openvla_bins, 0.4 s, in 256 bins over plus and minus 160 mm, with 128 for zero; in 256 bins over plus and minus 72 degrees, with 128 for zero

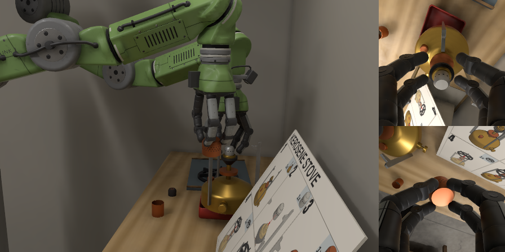R 47 23 712, -2 97 22, 32 22 -92, 10, tips 19 -11 145, 18 14 146, -18 17 146, -18 -17 146. L 95 53 891, -2 97 22, 96 -4 28, 36, tips 19 26 147, 18 -26 147, -18 -27 147, -18 27 147. Base. Camera 427, 2 -97 -22

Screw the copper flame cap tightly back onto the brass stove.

128 128 128 128 128 128 0 128 128 128 128 128 128 128 128 128 128 128 128 124 105 138 123 128 126 73 128 128 128 128 128 128 128 128 128 128 128 128 128 128 128
